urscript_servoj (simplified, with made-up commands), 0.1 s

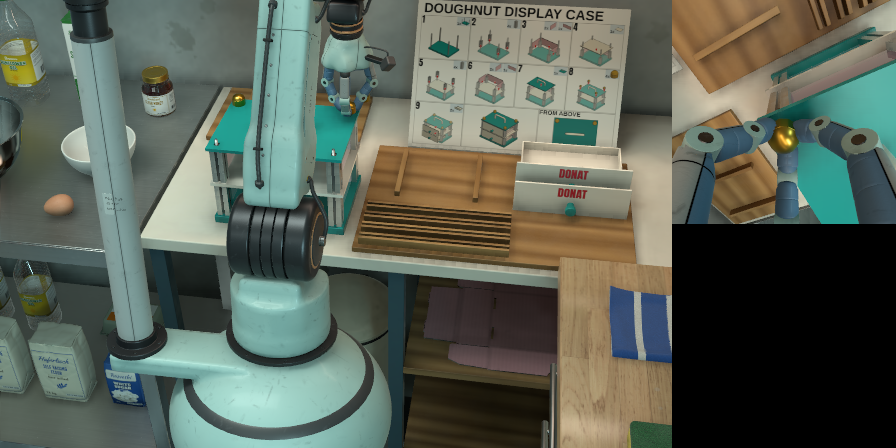R joints 2 17 98 1 57 -126, 476 -19 182, 0 0 -100, -54 84 0, 12, tips 0 -15 145, 12 8 145, -10 9 144. Torso joints 280. Base. Camera -1022 -283 1088, 77 15 -61, 17 -99 -3
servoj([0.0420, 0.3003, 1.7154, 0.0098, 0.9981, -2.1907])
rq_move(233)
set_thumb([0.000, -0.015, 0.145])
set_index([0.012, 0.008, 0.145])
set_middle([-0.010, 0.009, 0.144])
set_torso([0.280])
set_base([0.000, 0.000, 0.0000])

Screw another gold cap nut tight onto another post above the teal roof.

servoj([0.0426, 0.3020, 1.7128, 0.0121, 0.9979, -1.7996])
rq_move(255)
set_thumb([0.000, -0.004, 0.140])
set_index([0.000, 0.000, 0.138])
set_middle([0.000, 0.000, 0.137])
set_base([0.000, 0.000, -0.0001])
